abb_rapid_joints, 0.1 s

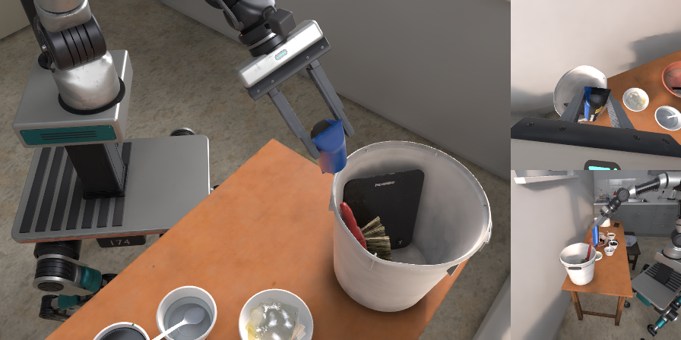R joints 61 12 23 94 -9 34 -140, 496 -416 425, 50 -42 -76, -86 -35 -37, 49. Torso joints 155. Camera 349 -899 951, 5 63 -77, 100 -8 -1
MoveAbsJ [60.9,12.4,22.9,94.1,-8.6,33.7,-140.0], vmax, fine, tool0;
g_MoveTo 49.4;
Set_torso [155.0];

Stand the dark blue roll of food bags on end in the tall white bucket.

MoveAbsJ [53.0,17.1,19.9,91.0,-21.4,27.5,-135.9], vmax, fine, tool0;
g_MoveTo 39.5;
